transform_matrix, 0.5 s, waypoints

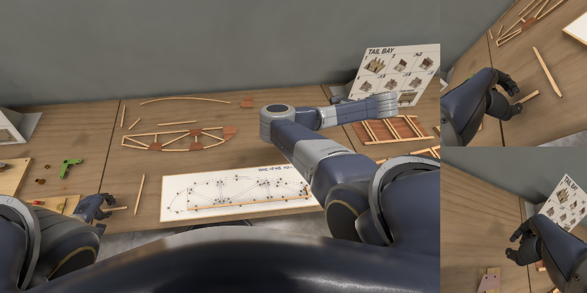R 467 -522 153, 0 0 -100, 91 -42 0, 6, tips 15 32 124, 16 62 126, 6 44 75, -10 40 66, -21 39 60. L 209 412 46, 0 0 -100, -100 -3 0, 21, tips 15 -29 124, 23 -65 125, 7 -65 125, -10 -40 66, -21 -39 60. Base. Head -6 63. Camera 95 -6 716, 45 -4 -89, -10 -100 0
right matrix: 0.424 0.906 0.000 0.467 0.906 -0.424 -0.001 -0.522 -0.001 0.000 -1.000 0.153; gripper: 0.006; thumb: 0.015 0.032 0.124; index: 0.016 0.062 0.126; middle: 0.006 0.044 0.075; ring: -0.010 0.040 0.066; little: -0.021 0.039 0.060
left matrix: 0.033 -0.999 0.002 0.209 -0.999 -0.033 -0.002 0.412 0.002 -0.002 -1.000 0.046; gripper: 0.021; thumb: 0.015 -0.029 0.124; index: 0.023 -0.065 0.125; middle: 0.007 -0.065 0.125; ring: -0.010 -0.040 0.066; little: -0.021 -0.039 0.060
base: 0.000 0.000 0.000
head: -0.099 1.099

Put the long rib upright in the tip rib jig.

right matrix: 0.424 0.906 0.000 0.467 0.906 -0.424 0.001 -0.521 0.000 0.000 -1.000 0.153; index: 0.015 0.062 0.126; ring: -0.010 0.040 0.065; little: -0.021 0.039 0.059
left matrix: 0.034 -0.999 0.001 0.209 -0.999 -0.034 -0.001 0.413 0.001 -0.001 -1.000 0.016; ring: -0.010 -0.040 0.065
